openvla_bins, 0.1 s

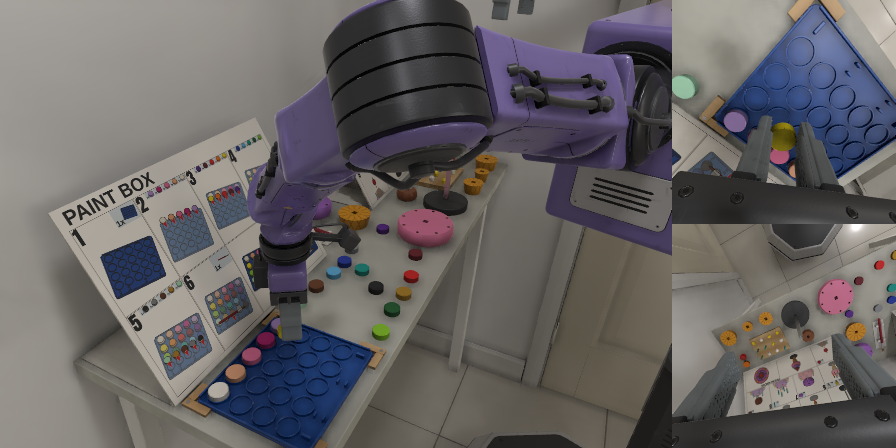R 336 -405 935, 0 87 50, -69 37 -63, 94. L -65 146 725, 1 87 50, 10 50 -86, 26. Base. Camera 1335, 0 -87 -50

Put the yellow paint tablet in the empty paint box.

128 128 128 128 128 128 255 119 136 118 128 121 124 58 128 128 128
